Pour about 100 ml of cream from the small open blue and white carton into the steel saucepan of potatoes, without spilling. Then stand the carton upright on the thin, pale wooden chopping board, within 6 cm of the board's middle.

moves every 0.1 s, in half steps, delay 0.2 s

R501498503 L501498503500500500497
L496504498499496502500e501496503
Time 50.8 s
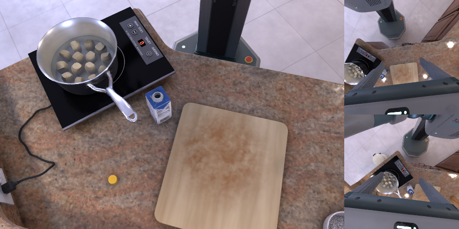C568 R469602414500600500597500475128e401575445 L558608378500600500597500475128e636571368

L485510494498488506496e507486509
L469526482495476511500e509488510
L451544472493460517497
L435562463492446523500
L423572456492438529497
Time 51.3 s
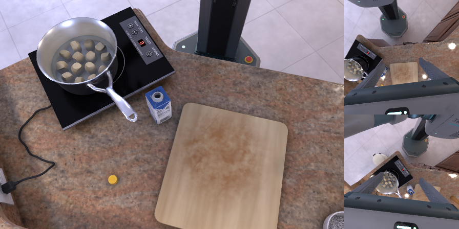C568 R469602414500600500597500475128e401575445 L555610377497600499598503482119e637569369

L421578455493434532500
L423578456496434533497
L427578458498434536500
L431578459499434537500
L432582462503434538500
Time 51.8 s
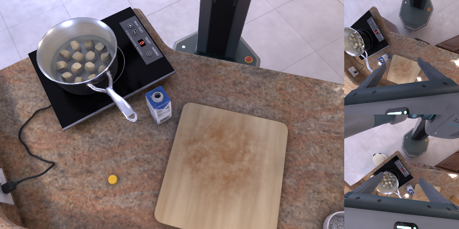C568 R469602414500600500597500475128e401575445 L541624368481598490595520523113e636573366

L433582464505436539495
L434584467508438543500
L437582470510438543497e496558474
L449568478510448537500e496552479
L464546487508464527500
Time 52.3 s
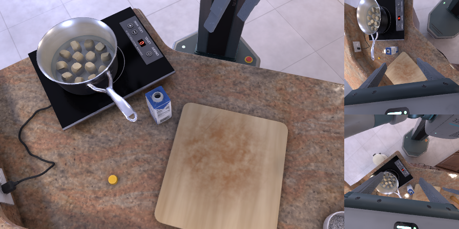C568 R469602414500600500597500475128e401575445 L527641360464591480568540561105e635582362

L481528494505478518500
R503498503 L488516497503488512500
L493514497502490510500
L493512497501492507500
L493512495501490507500
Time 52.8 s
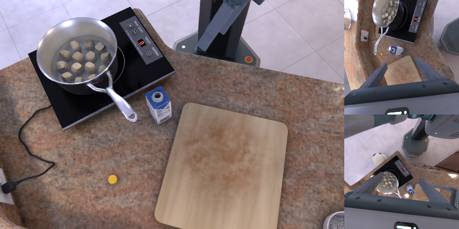C568 R469602414500600500597500475128e401575445 L521649357455586475547546575105e635589359

L493512497501492507500
L489512500501492507500e494532489
L482512507e480586472
L478512510499498506500e466646462
L486512503501494507500e460696461
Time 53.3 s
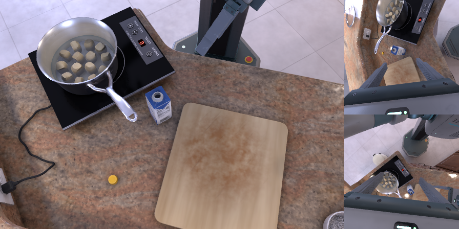C568 R469602414500600500597500475128e401575445 L519652356452584474540547578105e635592358

L500514489504486511497e461724474
L503522482507480514507e460722491
L497530481509474519500e446724509
L490538483508472521500e434722526
L483542484509470524500e425716542
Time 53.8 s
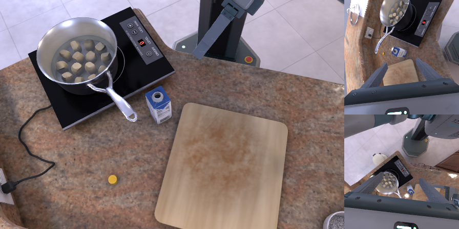C568 R469602414500600500597500475128e402575445 L516655355449582473532547582102e628626352

L477552483514466528500e419720565
L473562482518462534503e418720589
L470572483522456540500e421722616
L469580480524454545495e426712640
L470584483527452549500e433698661
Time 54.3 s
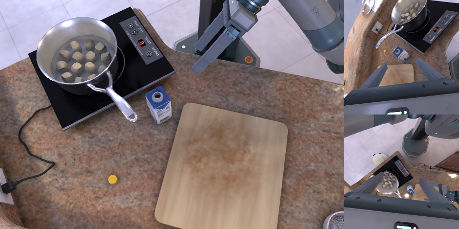C568 R469602414500600500597500475128e401575445 L512664352441574469506542590105e614668360

L472586484529452549500e439680676
L473584486531454550500e435660690
L475582487531458550500e426638701
L481572489527466544500e427606684
L489556491520474535500e438572650
